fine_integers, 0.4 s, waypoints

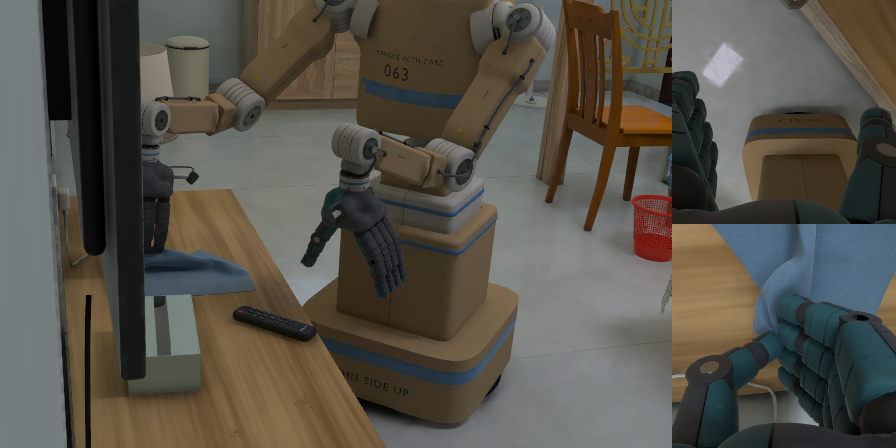R 699 -375 529, 12 -1 -99, 75 65 8, 0, tips 0 -15 180, 43 4 184, 14 4 183, -14 4 184, -43 4 183. L 576 69 535, -5 0 -100, 0 -100 0, 156, tips 0 97 180, 43 -93 183, 14 -93 183, -14 -93 183, -43 -93 183. Camera 2082 771 1268, -84 -41 -36, -46 89 6
69867,-37537,52883,12611,27522,601,0,0,-1460,18001,4273,413,18350,1424,412,18349,-1424,421,18354,-4273,409,18348,57572,6907,53464,31384,22,-812,15640,0,9662,18023,4273,-9338,18343,1425,-9338,18343,-1424,-9338,18343,-4273,-9338,18343

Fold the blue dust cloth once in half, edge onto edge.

68335,-38691,51062,12642,27561,585,0,0,420,17148,4273,-421,17977,1424,-422,17976,-1424,-416,17979,-4273,-423,17976,57578,6904,53467,31385,20,-803,15640,0,9663,18022,4273,-9340,18342,1424,-9340,18342,-1424,-9340,18342,-4273,-9340,18342
